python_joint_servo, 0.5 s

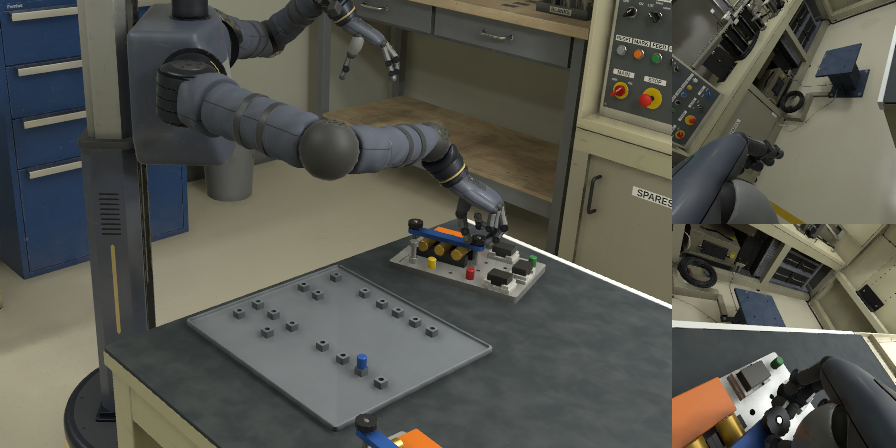R joints 86 45 -99 100 48 -64 75, 615 -204 74, 2 0 -100, 99 -11 2, 22, tips 14 28 124, 24 66 125, 6 64 125, -10 40 64, -21 40 58. L joints 49 69 -19 136 71 -100 50, 422 294 256, 0 0 -100, -100 0 0, 96, tips 15 12 123, 21 -106 124, 4 -106 125, -12 -107 122, -28 -104 102. Torso joints 561. Base. Camera 281 -1793 802, 3 91 -41, 100 -2 3
right.servo_j([1.500, 0.788, -1.733, 1.739, 0.832, -1.109, 1.301])
right.gripper.move(0.022)
right.move_thumb(0.014, 0.028, 0.124)
right.move_index(0.024, 0.066, 0.125)
right.move_middle(0.006, 0.064, 0.125)
right.move_ring(-0.010, 0.040, 0.064)
right.move_little(-0.021, 0.040, 0.058)
left.servo_j([0.856, 1.201, -0.333, 2.366, 1.240, -1.753, 0.865])
left.gripper.move(0.096)
left.move_thumb(0.015, 0.012, 0.123)
left.move_index(0.021, -0.106, 0.124)
left.move_middle(0.004, -0.106, 0.125)
left.move_ring(-0.012, -0.107, 0.122)
left.move_little(-0.028, -0.104, 0.102)
torso.move(0.561)
base.move(0.000, 0.000, 0.000)

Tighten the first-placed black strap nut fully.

right.servo_j([1.498, 0.750, -1.736, 1.729, 0.808, -1.200, 1.446])
right.gripper.move(0.007)
right.move_thumb(0.017, 0.047, 0.119)
right.move_index(0.022, 0.055, 0.123)
right.move_middle(0.006, 0.056, 0.122)
right.move_ring(-0.010, 0.040, 0.059)
right.move_little(-0.021, 0.040, 0.054)
left.servo_j([0.851, 1.201, -0.335, 2.367, 1.236, -1.749, 0.867])
torso.move(0.563)
